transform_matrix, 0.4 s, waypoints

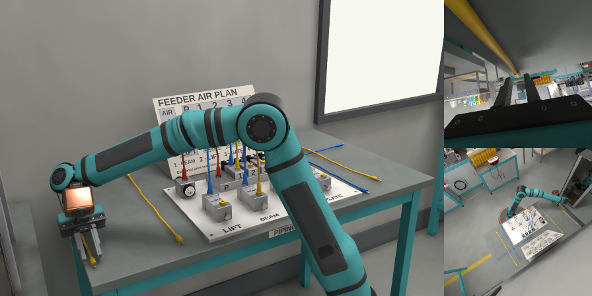R 222 658 25, -81 -15 -56, 18 -98 0, 26. Camera -724 596 623, 90 -27 -35, -29 -96 -3
matrix: 0.556 0.182 -0.811 0.222 0.100 -0.983 -0.152 0.658 -0.825 0.003 -0.564 0.025; gripper: 0.026

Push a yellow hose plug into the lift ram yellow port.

matrix: 0.558 0.181 -0.810 0.222 0.101 -0.984 -0.150 0.658 -0.824 0.002 -0.567 0.015
